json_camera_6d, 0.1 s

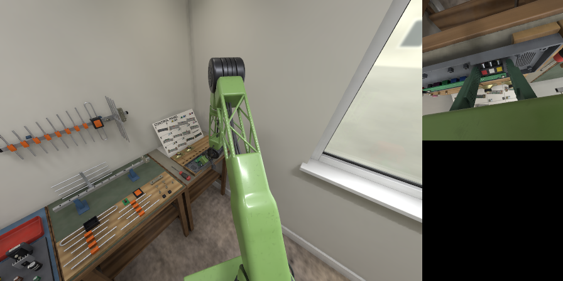R -73 170 1073, -44 47 77, -64 43 -63, 53. Base. Camera 760, 0 -83 -56
{"arm": {"position": [-0.073, 0.170, 1.073], "rotation": [0.629, 0.769, -0.114, -0.644, 0.433, -0.631], "gripper": 0.053}, "base": [0.000, 0.000, 0.000]}

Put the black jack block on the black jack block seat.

{"arm": {"position": [-0.072, 0.171, 1.074], "rotation": [0.563, 0.826, -0.017, -0.644, 0.427, -0.635], "gripper": 0.053}, "base": [0.000, 0.000, 0.000]}
